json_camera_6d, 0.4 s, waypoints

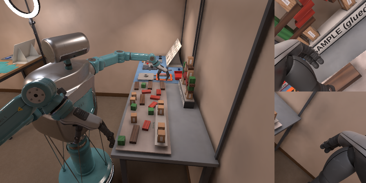R -142 162 512, 3 86 51, 100 1 -8, 96, tips 15 -12 123, 21 106 124, 4 106 125. L 235 -118 1441, 3 87 50, -100 -1 7, 53, tips 15 -12 124, 21 -81 125, 4 -81 125. Base. Camera 729, -3 -86 -51
{"right": {"position": [-0.142, 0.162, 0.512], "rotation": [0.080, -0.508, 0.858, 0.996, 0.014, -0.085], "gripper": 0.096, "thumb": [0.015, -0.012, 0.123], "index": [0.021, 0.106, 0.124], "middle": [0.004, 0.106, 0.125]}, "left": {"position": [0.235, -0.118, 1.441], "rotation": [-0.068, 0.501, -0.863, -0.997, -0.012, 0.072], "gripper": 0.053, "thumb": [0.015, -0.012, 0.124], "index": [0.021, -0.081, 0.125], "middle": [0.004, -0.081, 0.125]}, "base": [0.000, 0.000, 0.000]}

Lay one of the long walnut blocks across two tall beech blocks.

{"right": {"position": [-0.141, 0.162, 0.512], "rotation": [0.080, -0.507, 0.858, 0.996, 0.014, -0.085], "gripper": 0.096, "thumb": [0.015, -0.012, 0.123], "index": [0.021, 0.106, 0.124], "middle": [0.004, 0.106, 0.125]}, "left": {"position": [0.237, -0.123, 1.456], "rotation": [-0.069, 0.507, -0.859, -0.997, -0.012, 0.073], "gripper": 0.053, "thumb": [0.015, -0.013, 0.124], "index": [0.021, -0.080, 0.125], "middle": [0.004, -0.081, 0.125]}, "base": [0.000, 0.000, 0.000]}
